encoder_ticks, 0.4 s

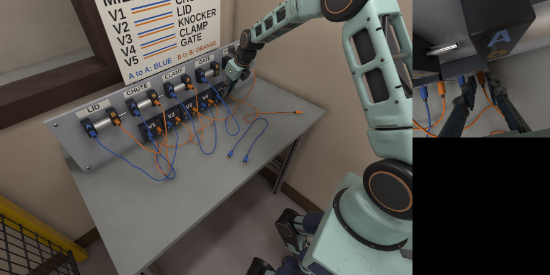R joints 32 43 6 84 6 31 -24, 640 -286 875, 39 -6 -92, -16 -99 0, 24. Torso joints 304. Camera 178 384 1420, 46 -51 -72, -77 -64 -4
2415,2540,2119,3009,2118,2398,1777,24,304

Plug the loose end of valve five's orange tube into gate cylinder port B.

2421,2522,2122,3029,2119,2396,1774,30,304
